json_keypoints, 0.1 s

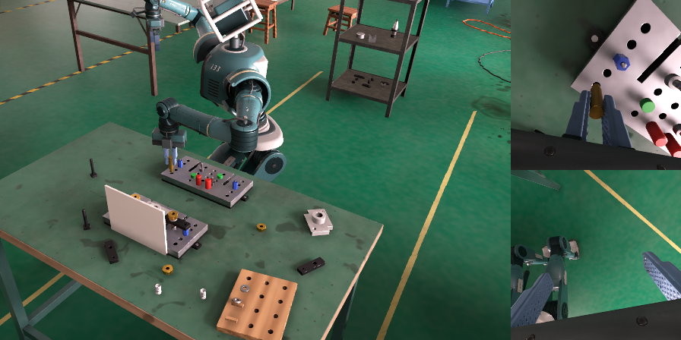R 269 -419 266, 0 0 -100, 0 -100 0, 110. L 349 279 84, 0 0 -100, -91 42 0, 15. Base. Camera 589 1669 1003, -31 -77 -56, -94 34 5
{"right": {"points": [269.2, -419.1, 386.2, 269.2, -354.1, 266.2, 269.2, -484.1, 266.3]}, "left": {"points": [348.3, 279.5, 204.1, 332.5, 286.9, 84.1, 364.5, 272.0, 84.1]}, "base": [0.0, 0.0, 0.000]}

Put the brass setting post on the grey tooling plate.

{"right": {"points": [269.1, -419.2, 386.2, 269.1, -354.2, 266.2, 269.1, -484.2, 266.2]}, "left": {"points": [348.1, 280.0, 202.1, 339.3, 284.2, 82.0, 357.5, 275.8, 82.1]}, "base": [0.0, 0.1, 0.000]}
